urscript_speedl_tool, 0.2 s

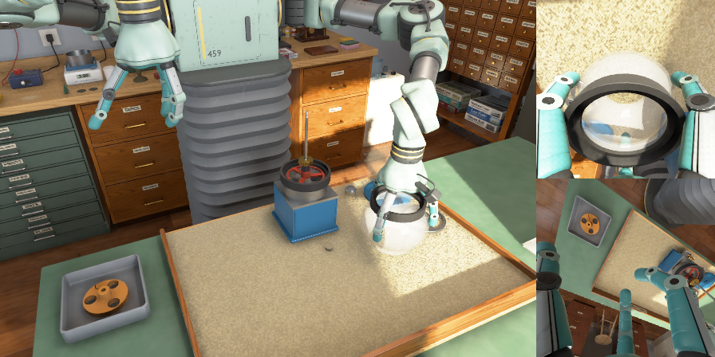R -185 257 595, 0 100 0, 92 0 39, 82, tips 0 -101 137, 20 12 146, -20 11 146. L 255 534 656, 0 100 0, -65 0 -76, 137, tips 0 76 147, 66 -38 146, -66 -38 147. Base. Camera 1393, -2 55 84, 100 3 0

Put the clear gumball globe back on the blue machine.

speedl(in_tool([0.000, 0.000, 0.000, 0.00, 0.00, 0.00]), a=5) # right
rq_move(107) # right
set_thumb([0.000, 0.000, 0.000]) # right
set_index([0.000, 0.000, 0.000]) # right
set_middle([0.000, 0.000, 0.000]) # right
speedl(in_tool([0.000, 0.000, 0.000, 0.00, 0.00, 0.00]), a=5) # left
rq_move(40) # left
set_thumb([0.000, 0.007, -0.002]) # left
set_index([-0.006, 0.005, 0.001]) # left
set_middle([0.009, 0.006, 0.002]) # left
set_base([0.000, 0.000, 0.00])
